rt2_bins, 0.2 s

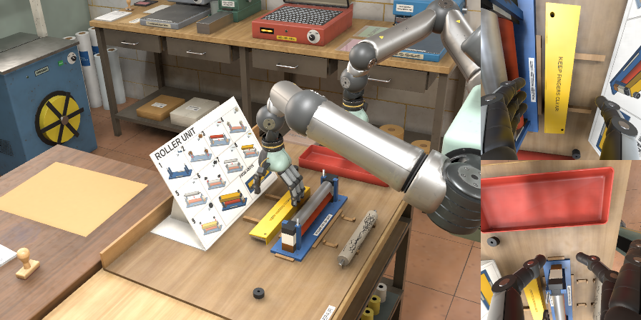R 467 -241 991, 0 0 -100, -100 -1 0, 48, tips 0 -33 145, 23 102 130, 0 32 147, -23 103 129. L 594 2 945, -7 0 -100, 100 0 -7, 112, tips 0 66 145, 23 -64 147, 0 -64 147, -23 -64 147. Base. Camera -54 1201 1825, 47 -73 -49, -86 -51 -5

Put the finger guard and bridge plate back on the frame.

0 128 128 128 128 128 128 159 128 128 128 128 128 128 128 128 128 128 128 128 124 128 117 128 126 128 62 128 125 129 128 134 128 128 134 129 128 134 128 128 128 128
